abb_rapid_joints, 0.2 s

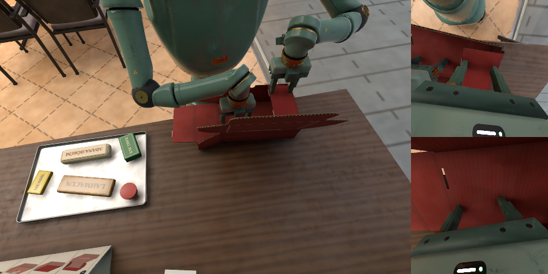R joints 38 10 -69 104 81 -130 130, 324 0 815, 1 0 -100, 14 99 0, 81. L joints 42 42 -58 134 109 -139 111, 313 167 912, 0 0 -100, 29 96 0, 53. Torso joints 357. Base. Camera 730 -213 1482, -49 11 -86, 31 95 -5
T_ROB_R: MoveAbsJ [38.0,10.4,-69.3,103.6,81.2,-130.4,129.7], vmax, fine, tool0;
T_ROB_R: g_MoveTo 80.5;
T_ROB_L: MoveAbsJ [42.1,41.6,-57.8,133.8,108.6,-138.7,111.2], vmax, fine, tool0;
T_ROB_L: g_MoveTo 52.6;
Set_torso [357.0];
Set_base [0.0,0.0,0.0];

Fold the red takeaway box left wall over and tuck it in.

T_ROB_R: MoveAbsJ [37.2,10.6,-69.5,102.9,79.7,-128.8,127.8], vmax, fine, tool0;
T_ROB_L: MoveAbsJ [41.0,42.6,-56.3,133.4,107.9,-137.9,108.9], vmax, fine, tool0;
T_ROB_L: g_MoveTo 63.6;
